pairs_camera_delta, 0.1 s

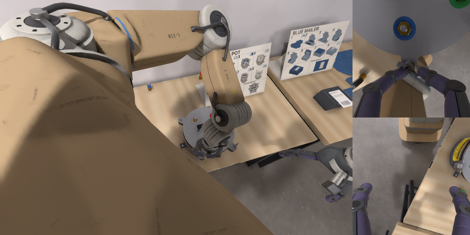R 369 162 433, 0 50 87, -57 -71 41, 126, tips 0 -74 146, 0 74 147. L 116 156 632, 1 51 86, 98 18 -11, 15, tips 0 19 146, 0 -13 145. Base. Head 55 60. Camera 804, 0 -50 -87

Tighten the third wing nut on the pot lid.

R: position x=+0 y=-1 z=+0 rotation rx=-0.1 ry=+0.0 rz=+0.0 | L: position x=-3 y=-1 z=+6 rotation rx=+0.6 ry=+13.2 rz=+23.0 grip=+26 thumb thumb_x=+0 thumb_y=-1 thumb_z=+0 index index_x=+0 index_y=-27 index_z=+7 | base forward=+0 left=+0 turn_left=+0.0
